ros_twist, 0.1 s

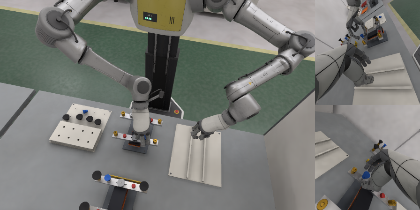R 605 53 128, 1 7 -100, 98 21 2, 39, tips 14 22 134, 25 78 135, 7 78 135, -11 44 67. L 540 295 134, 0 0 -100, -37 93 0, 40, tips 14 -23 134, 26 -79 135, 7 -79 135, -11 -43 71. Base. Camera 968 138 860, -59 -8 -80, -20 98 5

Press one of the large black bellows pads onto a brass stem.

right_twist: {linear: {x: 0.000, y: 0.000, z: 0.000}, angular: {x: 0.00, y: 0.00, z: 0.00}}
right_gripper: {position: 0.040}
right_thumb: {thumb_x: 0.000, thumb_y: 0.000, thumb_z: 0.000}
right_index: {index_x: 0.000, index_y: 0.000, index_z: 0.000}
right_middle: {middle_x: 0.000, middle_y: 0.000, middle_z: 0.000}
right_ring: {ring_x: 0.000, ring_y: 0.000, ring_z: 0.000}
left_twist: {linear: {x: 0.000, y: 0.000, z: 0.000}, angular: {x: 0.00, y: 0.00, z: 0.00}}
left_gripper: {position: 0.040}
left_thumb: {thumb_x: 0.000, thumb_y: 0.000, thumb_z: 0.000}
left_index: {index_x: 0.000, index_y: 0.000, index_z: 0.000}
left_middle: {middle_x: 0.000, middle_y: 0.000, middle_z: 0.000}
left_ring: {ring_x: 0.000, ring_y: 0.000, ring_z: 0.000}
cmd_vel: {linear: {x: 0.000, y: 0.000}, angular: {z: 0.00}}
